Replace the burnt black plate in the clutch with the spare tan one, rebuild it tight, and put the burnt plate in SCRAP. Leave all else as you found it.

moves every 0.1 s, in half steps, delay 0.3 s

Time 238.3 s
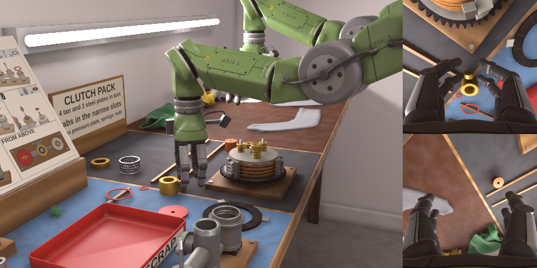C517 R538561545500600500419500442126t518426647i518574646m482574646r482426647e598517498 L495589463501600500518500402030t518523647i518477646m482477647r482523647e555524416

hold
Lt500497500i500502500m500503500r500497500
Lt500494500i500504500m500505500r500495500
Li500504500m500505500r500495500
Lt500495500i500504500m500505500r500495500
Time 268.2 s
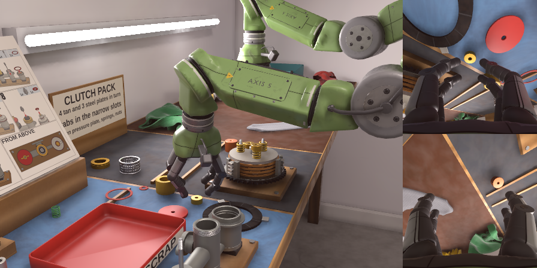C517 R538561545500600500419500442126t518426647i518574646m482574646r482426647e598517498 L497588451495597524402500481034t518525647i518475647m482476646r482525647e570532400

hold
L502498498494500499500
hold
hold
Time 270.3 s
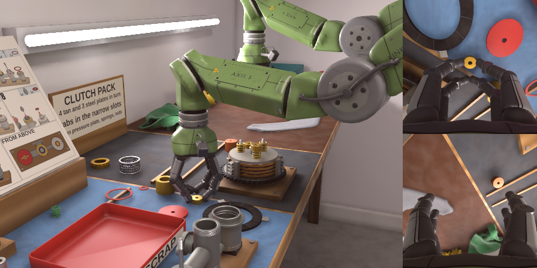C517 R539561545500600500419500442126t518426647i518574646m482574646r482426647e598517498 L497592452500600500402500481018t518517646i518483646m482494643r482506643e561529409

L502486498500490500500
L500474498502484500500
L502468498500480500500
L502460498500474500500
L502454498500468500500
L500450498500466500500
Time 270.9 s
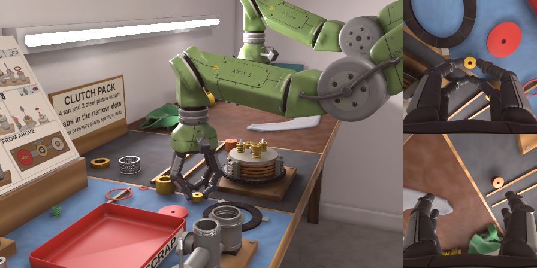C517 R538561545500600500419500442126t518426647i518574646m482574646r482426647e598517498 L497590452500600500403500475018t518517646i518483646m482493643r482506643e561528409

L500448500500464500500
L502446500500464500500
L502446498500464500500
L504452501500464498500
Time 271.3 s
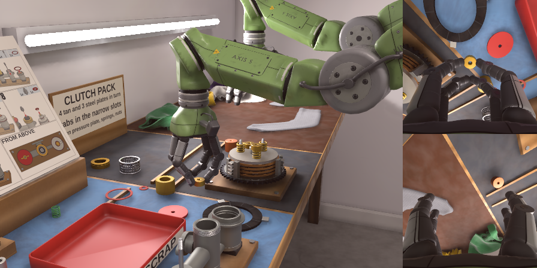C517 R539561545500600500419500442126t518426647i518574646m482574646r482426647e598517498 L497580452500600500412500452018t518517646i518483646m482493643r482506643e561524409

L508460503500464498500
L511468510500466500500
L516478516500466500500
L523490522500464500500
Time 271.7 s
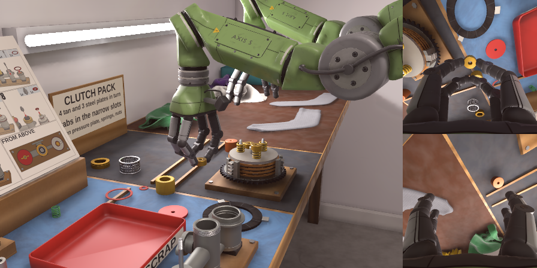C517 R538561545500600500419500442126t518426647i518574646m482574646r482426647e598517498 L498570452500600500426500433018t518517646i518483646m482493643r482506643e561520409

L527496526500464500500
L529498526500464498500
L527498526500464498500
L527500526500464500500
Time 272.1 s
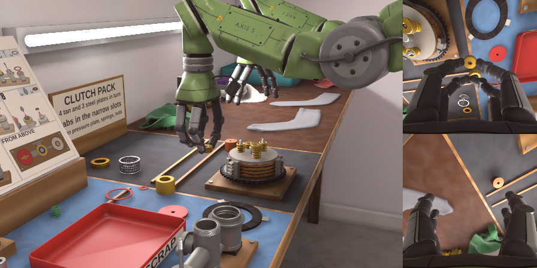C517 R538561545500600500419500442126t518426647i518574646m482574646r482426647e598517498 L500566456500600500445500416018t518517646i518483646m482493643r482506643e562516410

L527500526500464500500
L527498526500464500500
L529498526500464500500
L529500526502464500500
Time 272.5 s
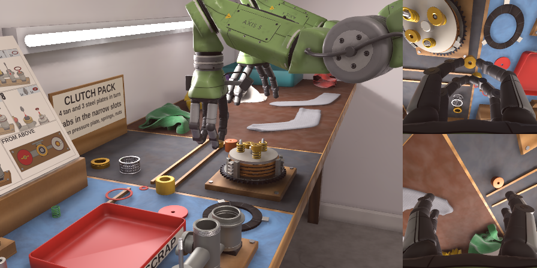C517 R538561545500600500419500442126t518426647i518574646m482574646r482426647e598517498 L506566461500600500469500405018t518517646i518483646m482493643r482506643e563514411

L527498526502466500500
L525498524500468500500
L523498522500470498500
L521498521502472498500
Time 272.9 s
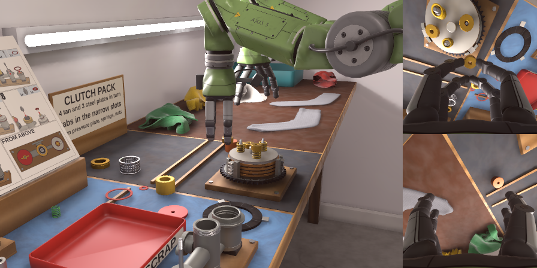C517 R538561545500600500419500442126t518426647i518574646m482574646r482426647e598517498 L511566467500600500495500400018t518517646i518483646m482493643r482506643e565513413

L520498517502474500500
L518498515500478500500
L514500512500482500500
L511502510500486500500
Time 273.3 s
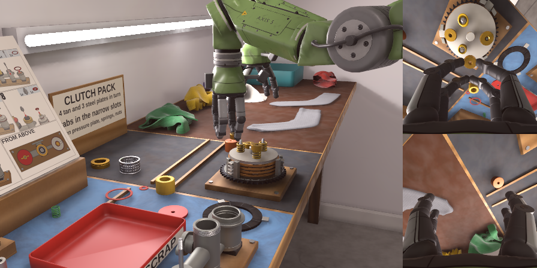C517 R538561545500600500419500442126t518426647i518574646m482574646r482426647e598517498 L516566473501600500517500402018t518517646i518483646m482493643r482506643e566511414

L507506505500492500500
L504506501500496500500
hold
hold
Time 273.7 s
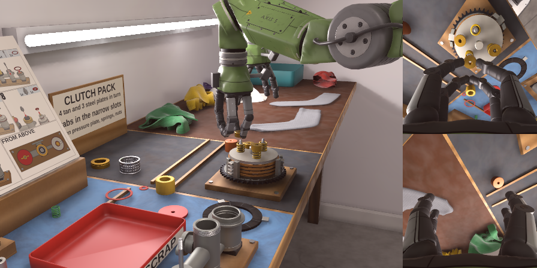C517 R539561545500600500419500442126t518426647i518574646m482574646r482426647e598517498 L519566476500600500531500405018t518517646i518483646m482493643r482506643e566510415

hold
L503500496
L505502497
L502506498
L502510498
